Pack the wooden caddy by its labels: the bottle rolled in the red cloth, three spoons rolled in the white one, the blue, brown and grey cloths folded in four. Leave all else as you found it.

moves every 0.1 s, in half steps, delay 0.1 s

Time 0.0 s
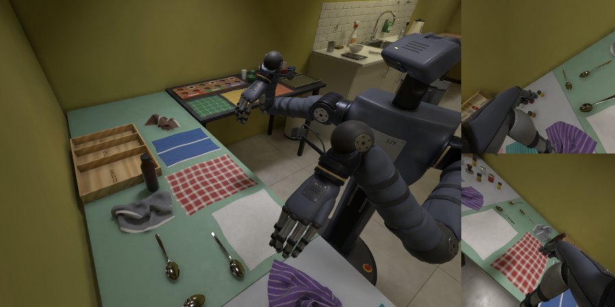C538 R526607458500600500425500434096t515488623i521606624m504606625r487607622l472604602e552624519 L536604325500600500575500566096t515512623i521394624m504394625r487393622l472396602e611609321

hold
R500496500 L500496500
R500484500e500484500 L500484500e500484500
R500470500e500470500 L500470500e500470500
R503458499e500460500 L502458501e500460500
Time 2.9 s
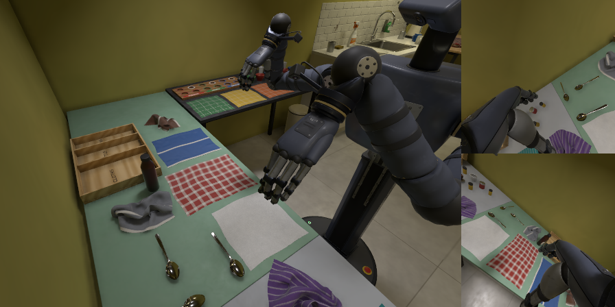C538 R529577470500600500419500442096t515488623i521606624m504606625r487607622l472604602e562594528 L526574338500600500581500558096t515512623i521394624m504394625r487393622l472396602e600579326

R501498503 B500500452
B500500447
L501498503 B500500443
R502500501 B500500438
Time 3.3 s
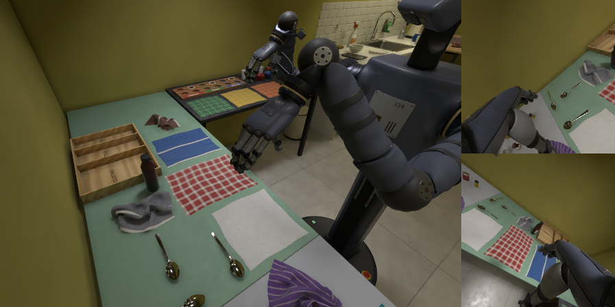C538 R538577489500600500410500456096t515488623i521606624m504606625r487607622l472604602e579594541 L513574359500600500590500544096t515512623i521394624m504394625r487393622l472396602e585579335

B500500433
B500500429
B500500426
B500500424
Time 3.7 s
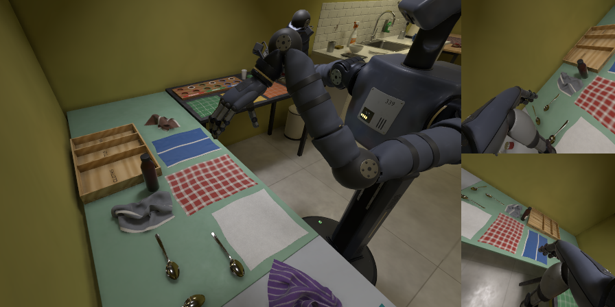C538 R557577515500600500402500479096t515488623i521606624m504606625r487607622l472604602e605594554 L501574394500600500598500521096t515512623i521394624m504394625r487393622l472396602e567579351

B500500421
L500500500 B500500419
B500500418
L502498501 B500500417
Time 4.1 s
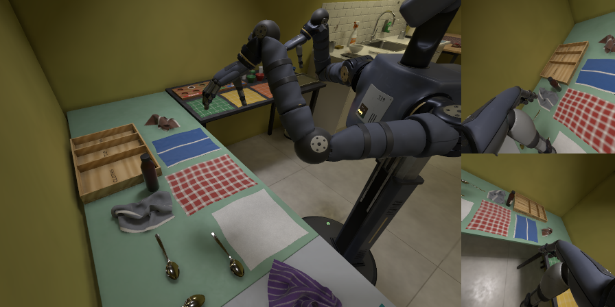C538 R582577535500600500400500504096t515488623i521606624m504606625r487607622l472604602e638594561 L498574433500600500600500496096t515512623i521394624m504394625r487393622l472396602e551579374

B500500416
B500500417
B500500418
B500500419
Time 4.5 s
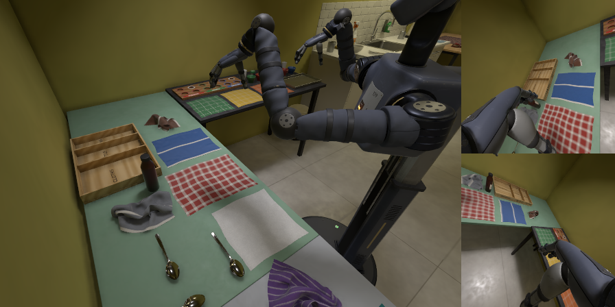C538 R608577548500600500403500526096t515488623i521606624m504606625r487607622l472604602e673594560 L503574467500600500597500474096t515512623i521394624m504394625r487393622l472396602e541579401

B500500421
B500500424
B500500427
B500500430
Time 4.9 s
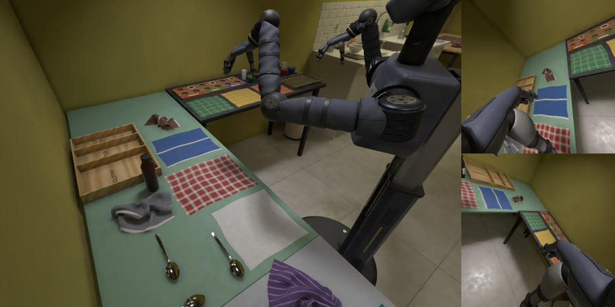C538 R638577555500600500412500548096t515488623i521606624m504606625r487607622l472604602e703594551 L517574500500600500588500452096t515512623i521394624m504394625r487393622l472396602e538579428

B500500433
B500500438
B500500443
B500500448
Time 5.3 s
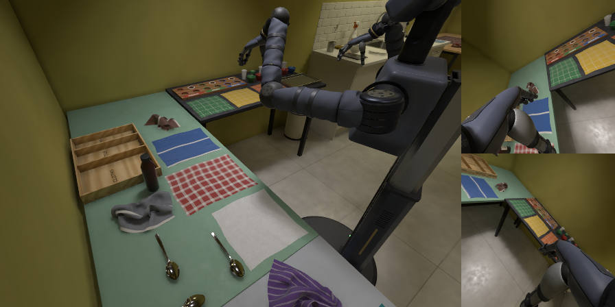C538 R663577555500600500423500564096t515488623i521606624m504606625r487607622l472604602e726594538 L534574525500600500577500436096t515512623i521394624m504394625r487393622l472396602e540579450

B500500453
R498500499 L497500496 B500500459
B500500465
B500500472
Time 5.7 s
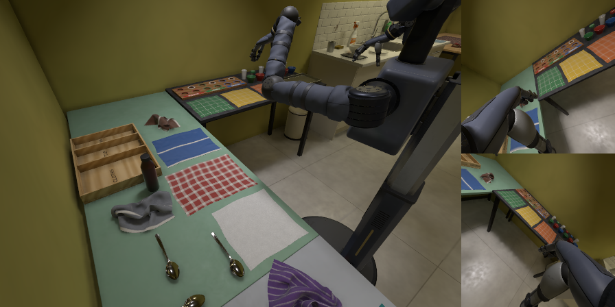C538 R679577552500600500432500574096t515488623i521606624m504606625r487607622l472604602e740594527 L547574539500600500568500426096t515512623i521394624m504394625r487393622l472396602e544579464

L498500499 B500500478
B500500484
R496498500 L496500498 B500500491
B501500497
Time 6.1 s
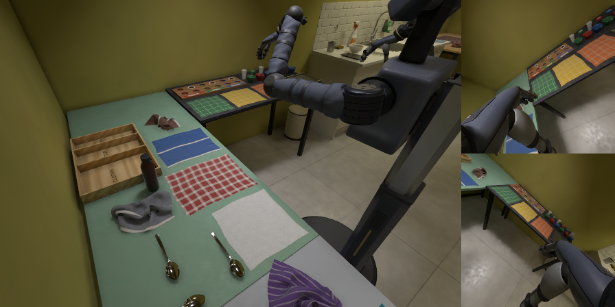C538 R685577550500600500436500577096t515488623i521606624m504606625r487607622l472604602e745594523 L553574544500600500564500423096t515512623i521394624m504394625r487393622l472396602e546579469

R498500499 B506500500
B515500501
B525500501
B535500500
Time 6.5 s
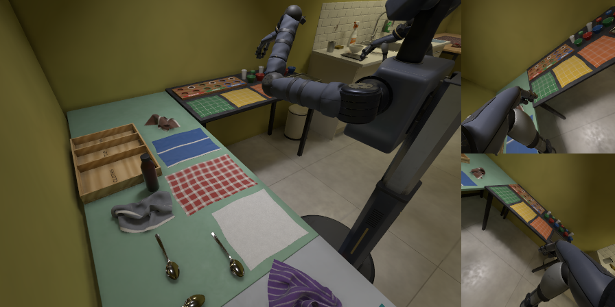C538 R682577554500600500436500577096t515488623i521606624m504606625r487607622l472604602e741594527 L549573548500600500564501423096t515512623i521394624m504394625r487393622l472396602e542579474

B543500500
B550500500
B556500500
B561500500
